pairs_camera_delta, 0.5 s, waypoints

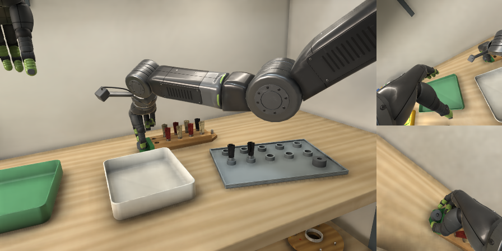R -140 45 772, 7 94 33, -35 -29 89, 25, tips 15 19 124, 15 75 126, 6 43 74, -10 40 66, -21 40 59. L -277 -103 450, 7 94 33, 56 24 -79, 96, tips 15 12 123, 21 -106 124, 4 -106 125, -13 -107 122, -28 -104 102. Camera 322, -7 -94 -33

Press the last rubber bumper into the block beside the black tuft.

R: position x=+5 y=-50 z=-19 grip=+1 thumb thumb_x=+0 thumb_y=+0 thumb_z=+0 index index_x=+0 index_y=+0 index_z=+0 middle middle_x=+0 middle_y=+0 middle_z=+0 ring ring_x=+0 ring_y=+0 ring_z=+0 little little_x=+0 little_y=+0 little_z=+0 | L: position x=+0 y=+0 z=+0 rotation rx=-0.1 ry=+0.1 rz=+0.1
